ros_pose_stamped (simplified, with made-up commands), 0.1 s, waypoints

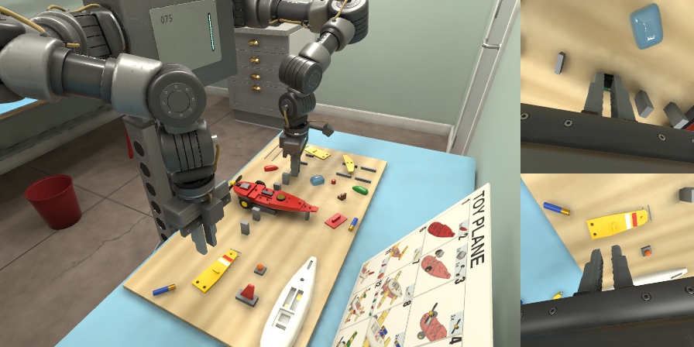R 516 -336 919, 0 0 -100, -3 100 0, 14. L 433 73 827, 0 0 -100, 36 -93 0, 11. Camera 883 -587 1364, -55 62 -56, 77 64 -4
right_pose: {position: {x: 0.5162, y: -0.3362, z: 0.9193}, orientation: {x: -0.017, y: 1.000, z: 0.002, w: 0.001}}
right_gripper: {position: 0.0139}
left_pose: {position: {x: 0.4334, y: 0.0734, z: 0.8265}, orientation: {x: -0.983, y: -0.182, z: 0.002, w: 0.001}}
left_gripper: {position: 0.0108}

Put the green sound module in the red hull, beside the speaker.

right_pose: {position: {x: 0.5159, y: -0.3357, z: 0.9194}, orientation: {x: -0.017, y: 1.000, z: 0.002, w: 0.001}}
left_pose: {position: {x: 0.4478, y: 0.0483, z: 0.8744}, orientation: {x: -0.982, y: -0.189, z: -0.001, w: 0.003}}
left_gripper: {position: 0.0061}
